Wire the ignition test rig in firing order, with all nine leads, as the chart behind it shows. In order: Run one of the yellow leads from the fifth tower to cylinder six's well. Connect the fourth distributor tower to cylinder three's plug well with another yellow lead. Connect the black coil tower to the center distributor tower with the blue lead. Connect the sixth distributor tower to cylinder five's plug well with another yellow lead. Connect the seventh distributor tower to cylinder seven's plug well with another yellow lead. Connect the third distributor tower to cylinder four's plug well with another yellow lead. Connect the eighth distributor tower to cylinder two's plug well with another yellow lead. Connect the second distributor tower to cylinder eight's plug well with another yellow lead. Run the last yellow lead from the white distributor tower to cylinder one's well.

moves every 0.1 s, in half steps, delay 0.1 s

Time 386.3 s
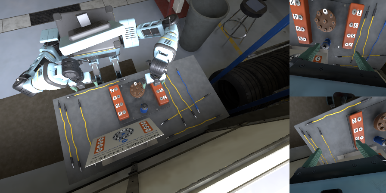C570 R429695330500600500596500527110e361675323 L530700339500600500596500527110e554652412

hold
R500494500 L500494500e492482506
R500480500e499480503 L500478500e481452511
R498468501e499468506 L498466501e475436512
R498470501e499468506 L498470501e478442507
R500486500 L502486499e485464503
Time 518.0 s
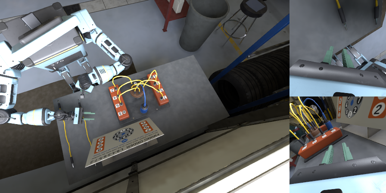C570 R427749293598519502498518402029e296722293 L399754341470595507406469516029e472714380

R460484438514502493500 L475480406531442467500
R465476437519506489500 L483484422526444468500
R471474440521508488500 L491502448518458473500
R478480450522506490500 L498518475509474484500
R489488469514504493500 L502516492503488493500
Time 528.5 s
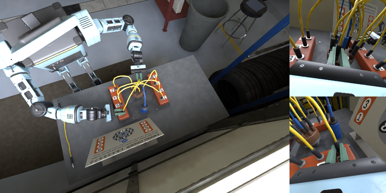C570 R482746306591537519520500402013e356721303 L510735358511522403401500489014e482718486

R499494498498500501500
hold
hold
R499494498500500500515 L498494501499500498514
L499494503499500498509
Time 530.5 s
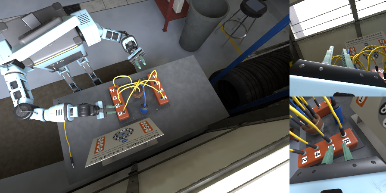C570 R465743310573566520517511402028e348702294 L513682363536467413427548452028e473748467

R479504512502504521500 L511424434497494507500
R479502512501502519500 L514434425505496514500
R480502513500502517500 L517440418512496521500
R481502511501504516500 L521446418517496525500
R482502512500504514500 L525450415522494526500e548412397
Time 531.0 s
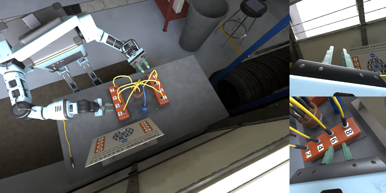C570 R459744313561577519511515402028e349697294 L518663342544477413423541451028e487739434

R482502512500504514500 L528452416527492525500e545394409
R482502512500502514500 L532456423533488524500
R482504512502502513500 L537458426539488522500
R483504511501504512500 L536458432541490518500
R485502510499504513500 L527460443545492513500
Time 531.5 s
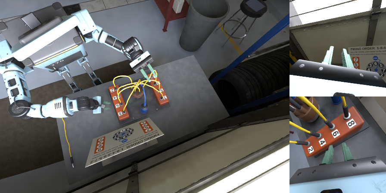C570 R454745316551584517506516402028e350693294 L526649321553513416420540455028e494708408

R486502512501502512500 L521464452547496509500
R488502511501502512500 L517466457548500506500
R488502508500502510500 L508474466546504503500
R490502507498502508500 L496480473543510500500
R488502508501502509500 L493484478542512498500e457398476
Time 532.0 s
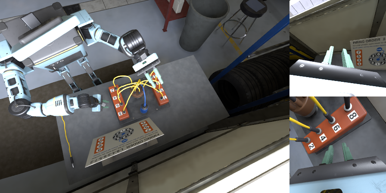C570 R451745319543589516502516401028e352690295 L529640311552548429418552476028e486675394

R490502507501504509500 L489486483541516496500
R492502506498504508500 L488494489538518496500
R495502506500502507500 L486500490532518498500
R495502503501500504500 L492504496518510498500
L497502499
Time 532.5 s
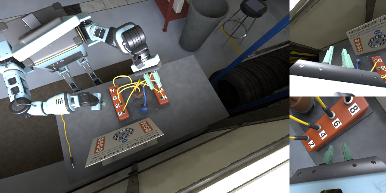C570 R449746320537592515499517401028e353689296 L525637308545566440419558504028e473655389

hold
hold
hold
hold
B500501496
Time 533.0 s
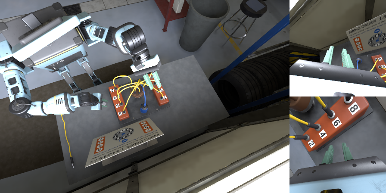C570 R449746320537592515499517401028e353689296 L526638308545566440419558504028e473655389

B501502487
B502503475
B502504465
B502506455
B503507446
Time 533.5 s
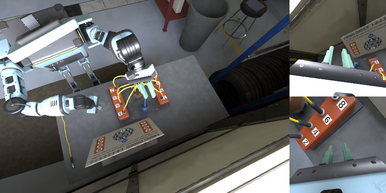C570 R440746311538592511489517402028e343689297 L515638291538566436420558512028e472655377

B504508439
B504508433
B504509428
R500500500 B505510424
B505510422
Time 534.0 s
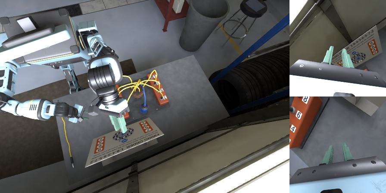C570 R415746294540592501464517408028e317689305 L482638254520566428426558533028e462655349

B505510422
B505510423
B505509426
B504508431
B503508436
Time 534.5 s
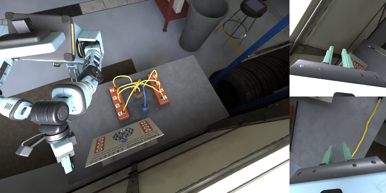C570 R383746282539592490439517422028e292689321 L436638225499566425438558552028e444655322

B503507444
B503506453
B502505462
B502504473
B501502483
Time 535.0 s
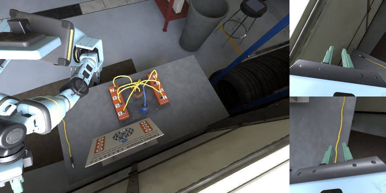C570 R363746280536592483427517433028e280689334 L406638215487566426447558562028e430655309

hold
hold
hold
hold
hold
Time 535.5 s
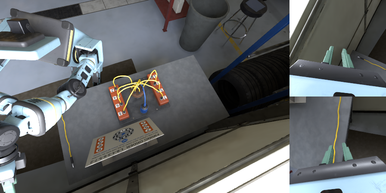C570 R362746280536592483427517434028e279689335 L404638215486566426448558562028e429655308

hold
R499500503 L498506501501502497500
R498502511506502505500 L492538503505512487500
R496504522512506511500 L486576505512524475500
R495506532516508516500 L485608506514534464500
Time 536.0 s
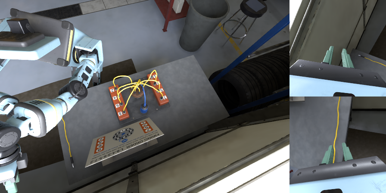C570 R361746283532594486425517437028e280688334 L402646216486571431460560569028e430660306

R494508538518508519500 L485624510515540458500
R495506542520508518500 L483634514516542455500
R493504543520508518500 L483632514514542457500
R492504544521508520500 L484636516514544457500e515576487
R493504543521508520500 L485634517514542457500e513574494
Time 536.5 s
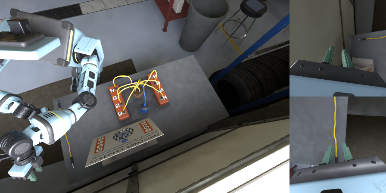C570 R359748294515599502417513445028e286685333 L398682219494583445515556582028e437682301

R495502542518508519500 L488632518514540459500e512568497
R495502539517508518500 L485628517513542462500
R494504541517508518500 L485630517512542461500
R494504541518508516500 L484628518512540461500
R492502542520508518500 L486630522511542459500
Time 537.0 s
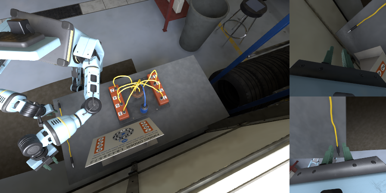C570 R358749305499598518412508454028e291683332 L394718224508589454563531571028e439698301

R492500542520508518500 L485630525509544460500
R494504541520508518500 L491626526507540461500e505554511
R494512538517506518500 L495616525506536467500e502554511
R496524529512504511500 L498592516504526478500
R496530519506502505500 L502564503502514489500
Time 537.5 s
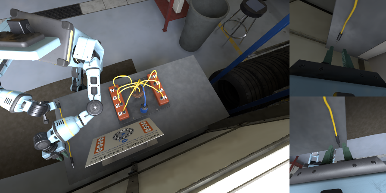C570 R356751315486593534408501460028e296685331 L392750230521587455589502545028e440712303

R498520511 L503534498
hold
L500498500500500500500
hold
R498504501 L499504498
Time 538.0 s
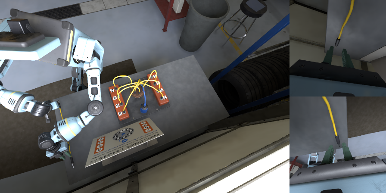C570 R356754317485593534408500461028e296686331 L392754230521586455591500542028e440713303

R497524509500502500500 L504524488500504500500
R494544519 L506544477500508500500
R492552520 L511552473500506500500
R491548518 L510546476
R492540513 L508534483
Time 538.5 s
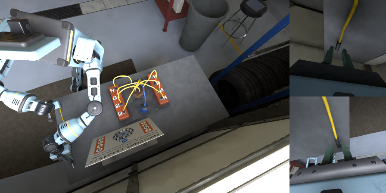C570 R354764321486593535408500461028e294691331 L394764224520587454592500539028e438716304

R495528511500500500472 L505526487500500500472
R499514506 L504514492
hold
L500502500
R500500500 L497496499
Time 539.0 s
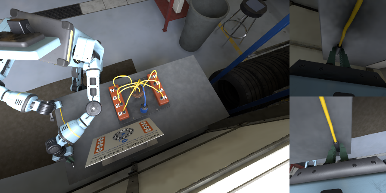C570 R354768322486593534408500461014e293693331 L395767223520587454592500539014e437717304

R499484491493500497500e496478501 L491466501501496504500
R498466479482502495500 L481428503501492512500
R498456468471502493500 L469396504502488518500
R499458460466500492500 L461380507503484519500
R502460453463500489500 L455370511505482521500
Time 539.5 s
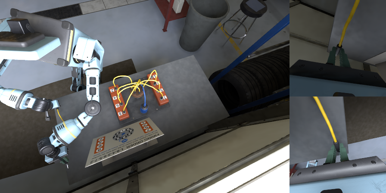C570 R353760316490598516407497462014e289684332 L389747223513589456588510547014e435708302

R502462453461500488500 L455370519506482523500e472446490
R503462454458502488500 L456370520503484522500e470444491
R503460454459502489500 L459372518502484521500e468440495
R502460453461504488500 L460374515502484521500e463436499
R502460453461506488500 L461378517500484522500
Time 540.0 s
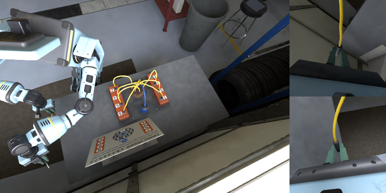C570 R354749303501598479406493466014e282674336 L377711228501592460575525561014e426692300

R503458452459508489500 L460374520499484523500
R505456453460508491500 L460370523497484521500
R505456453461510493500 L461370524497484521500
R503460454464510490500 L461378521495484521500
R502468464470508491500 L468402517495486518500
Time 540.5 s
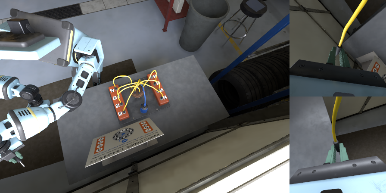C570 R355738290506583445403491477013e280669338 L366677234489590458558541570014e416671303

R500478476478506496500 L477430513496490512500
R501488487489502498500 L490464507497496507500
hold
L502500499
R500502500
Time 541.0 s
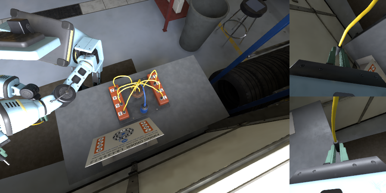C570 R355734287506577436402492480014e280669338 L363667236485588455553545572014e413665306

hold
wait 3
B498499503
B494498512
B488496525
B481494538
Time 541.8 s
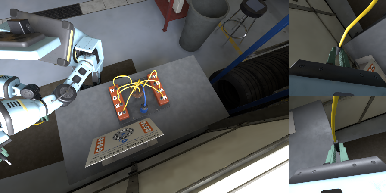C570 R358735288508577437403492478013e282669337 L367668237487588455551545573014e417665310

B474491550
B470489559
B467488566
B464486571
B463486574
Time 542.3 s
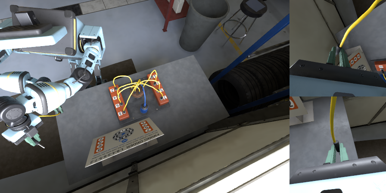C570 R383735304521577440410492458013e299669336 L403667257496588453534545582014e437665340

B463486575
B464486572
B466487569
B469488562
B473490553
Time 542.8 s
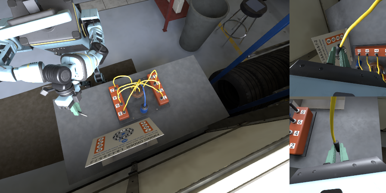C570 R408735332537577448425492435013e319669340 L440667292509588454511545588014e451665381

B479493542
B485495530
B491497518
B498499508
B502500510
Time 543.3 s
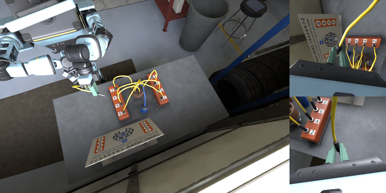C570 R417734347543577453433492426013e326669343 L454667311515588455500545589014e453665397

B505499522
B507498536
B509497548
L500500500501500502500 B511497558
B513497566
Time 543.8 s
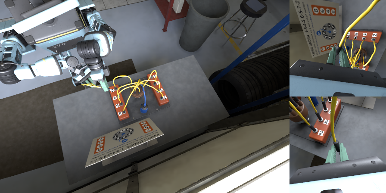C570 R431735351548577458443492418013e344669336 L472667320520588457489545589014e462665407

B514497572
B514496575
B514496575
B514497571
B514497567
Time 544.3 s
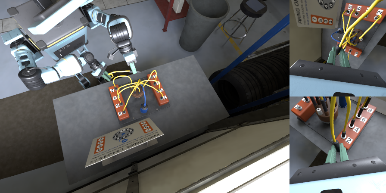C570 R459735369558577473467492406013e381669330 L507667350530589465465545582014e474665431

B512497560
B510497551
B508498540
B505499527
B502500513
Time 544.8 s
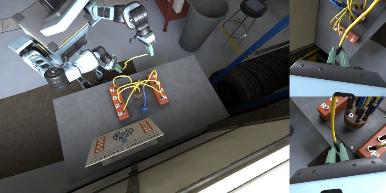C570 R477735385562577485486492401013e404669331 L527667376537589471449545574014e478665447

hold
hold
hold
hold
hold
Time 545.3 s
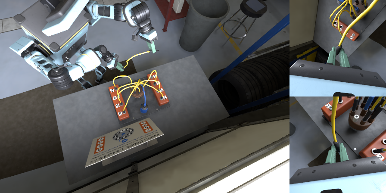C570 R477735387562577486487492401013e405669332 L528667378537589472449545573014e478665448

hold
hold
hold
R512498492498508494500 L507528500488490511500
R526494482497516488500 L513558501474480522500
R539494476495522482500 L521586503463472530500
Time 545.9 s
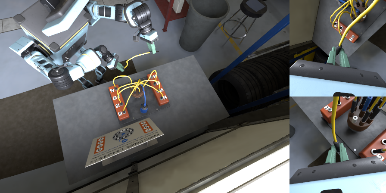C570 R480734385564574481481491402013e406670333 L529673378532588466440547565014e482671451

R545490470493526478500 L523600501456466535500
R546486464491528477500e519506524 L517608500454464539500
R546486461493528476500e518502526 L516606502452462540500
R545496470493528476500e524514532 L517606503452462540500
R545504477493526476500 L519608506454462539500e492630552
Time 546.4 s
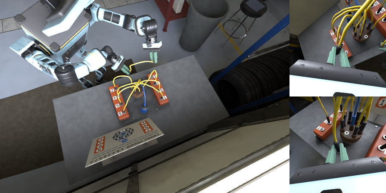C570 R492732376571558459455492411013e411672339 L534702379519577439409537519014e490704466

R545492474495526475500 L512602504453462537500e478628549
R539472461496526476500 L503596501453462534500e465626545
R529454439494526480500 L493590497458464531500
R517448426492524481500 L489586495463468527500
R508474441494516487500 L492570496476480519500
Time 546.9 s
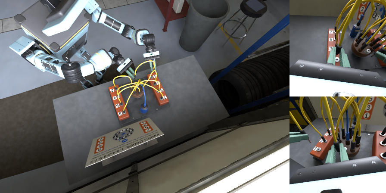C570 R502724362569540439434499425013e414674343 L535728379523553418403505476014e480736477

R503506472497508495500 L497552499490490510500
R499512491499504498500 L498528501
hold
hold
R500500500
